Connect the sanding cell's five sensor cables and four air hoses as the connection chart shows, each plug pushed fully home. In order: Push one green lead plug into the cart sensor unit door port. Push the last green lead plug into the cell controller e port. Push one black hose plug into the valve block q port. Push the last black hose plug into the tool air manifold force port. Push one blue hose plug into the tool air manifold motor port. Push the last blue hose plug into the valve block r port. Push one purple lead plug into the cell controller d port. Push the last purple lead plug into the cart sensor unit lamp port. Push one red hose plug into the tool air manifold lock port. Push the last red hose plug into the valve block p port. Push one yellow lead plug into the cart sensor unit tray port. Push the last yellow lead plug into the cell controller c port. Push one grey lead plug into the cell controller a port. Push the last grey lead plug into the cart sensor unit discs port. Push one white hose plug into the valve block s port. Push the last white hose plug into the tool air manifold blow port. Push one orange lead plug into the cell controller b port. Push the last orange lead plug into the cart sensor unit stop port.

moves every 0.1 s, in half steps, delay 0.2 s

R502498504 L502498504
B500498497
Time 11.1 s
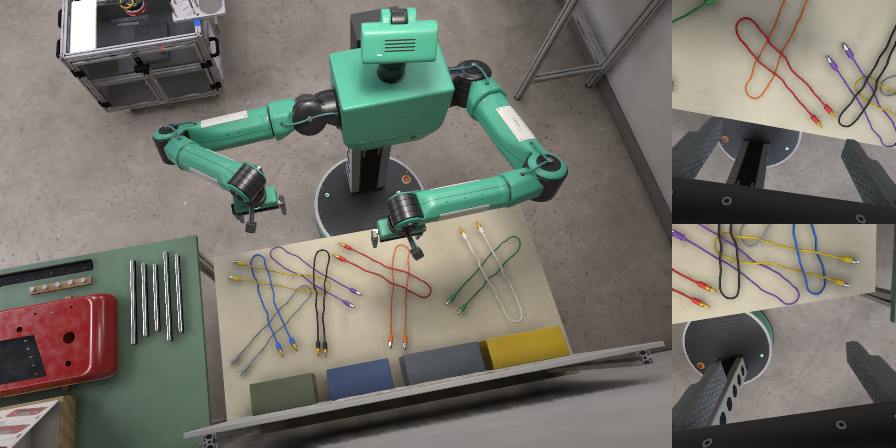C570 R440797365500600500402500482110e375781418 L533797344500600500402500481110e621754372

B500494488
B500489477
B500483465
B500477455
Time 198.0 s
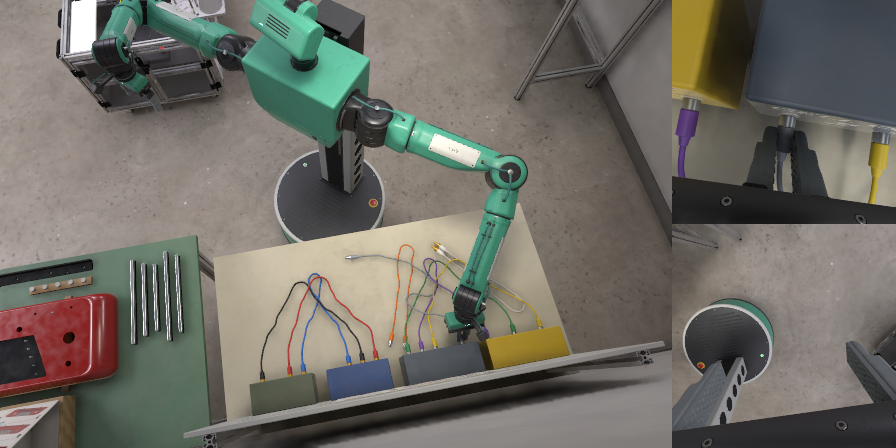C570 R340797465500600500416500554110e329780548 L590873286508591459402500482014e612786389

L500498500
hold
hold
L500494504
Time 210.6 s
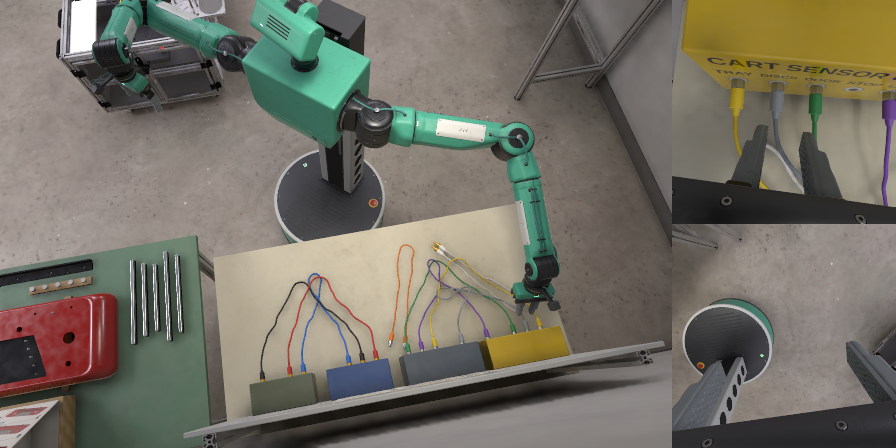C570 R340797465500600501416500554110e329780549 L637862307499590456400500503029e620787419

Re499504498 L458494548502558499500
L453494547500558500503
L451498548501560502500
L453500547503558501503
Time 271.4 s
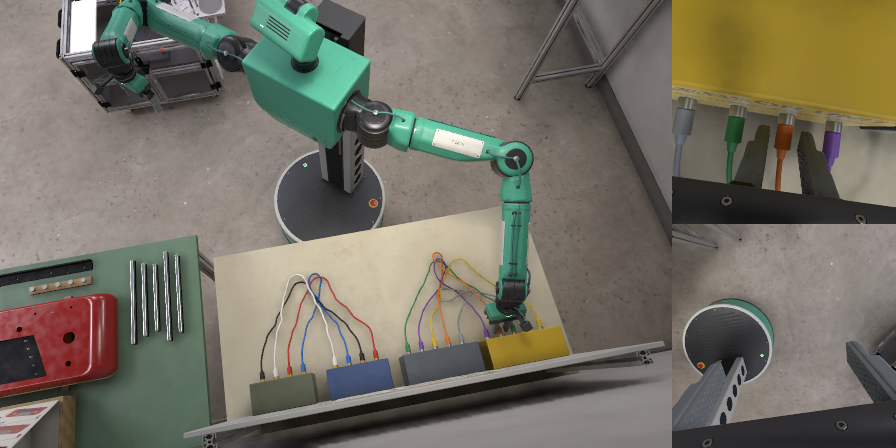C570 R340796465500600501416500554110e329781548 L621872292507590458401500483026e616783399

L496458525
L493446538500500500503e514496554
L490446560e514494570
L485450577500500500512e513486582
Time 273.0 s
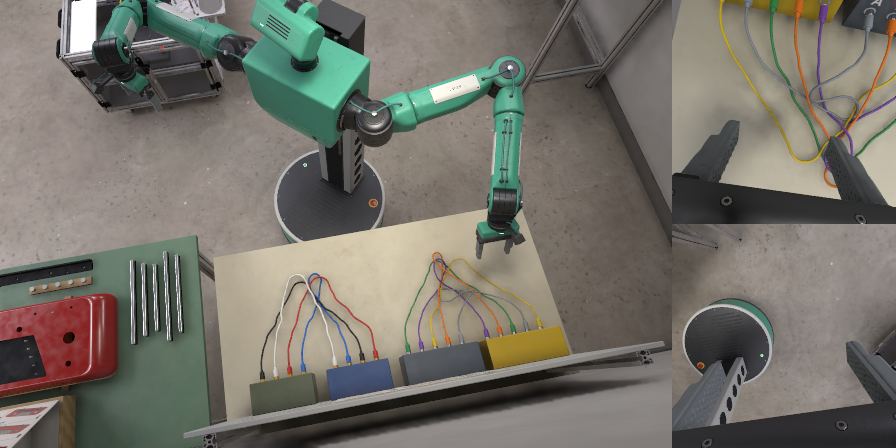C570 R340797465500600500416500554110e329781548 L612837347508590457402500483079e615771461

hold
hold
hold
hold
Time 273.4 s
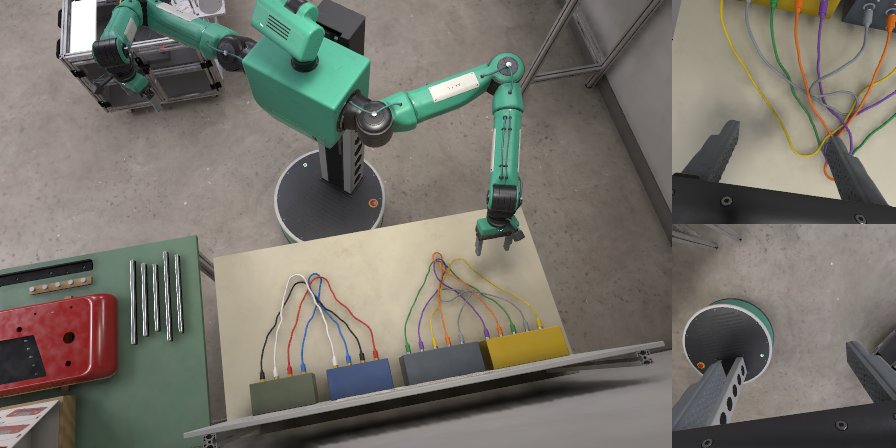C570 R340797465500600501416500554110e329781548 L612837348507590458401500483079e615771462

hold
L502500499
hold
hold
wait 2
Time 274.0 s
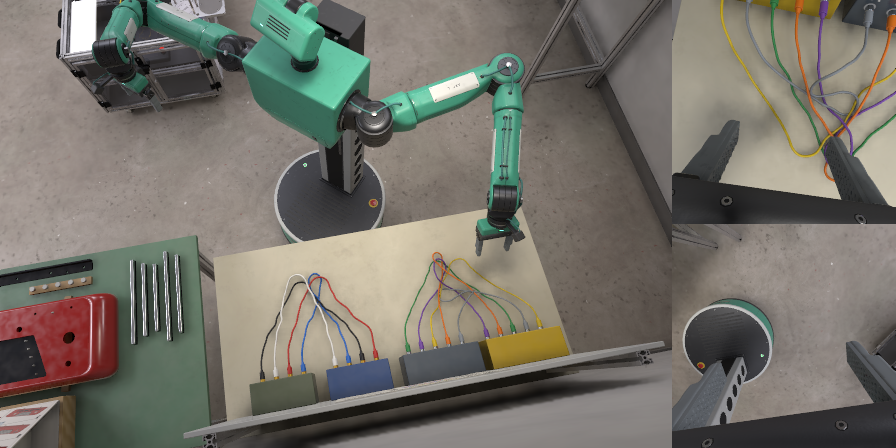C570 R340797465500600501416500554110e329781548 L612837348507590458401500483079e615771462

hold
hold
hold
hold
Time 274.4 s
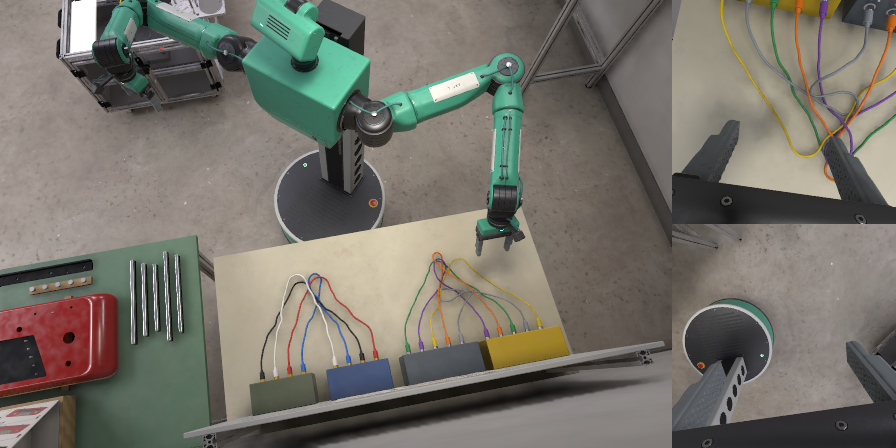C570 R340797465500600501416500554110e329781548 L612837348507590458401500483079e615771462

hold
hold
hold
hold
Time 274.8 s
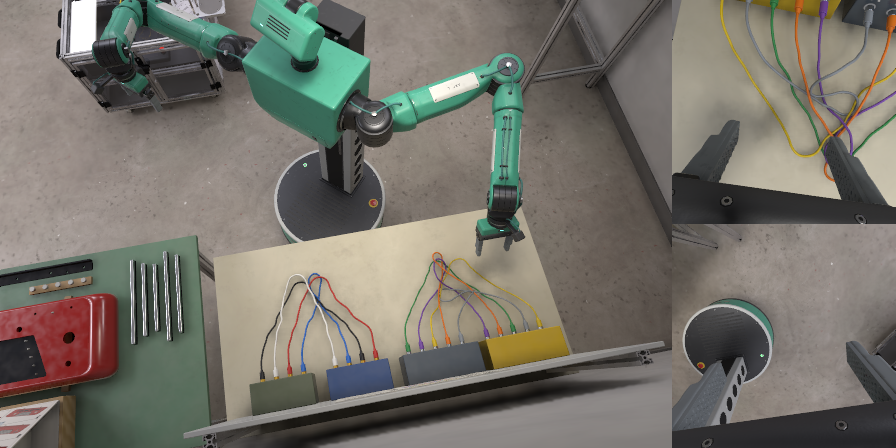C570 R340797465500600501416500554110e329781548 L612837348507590458401500483079e615771462

done
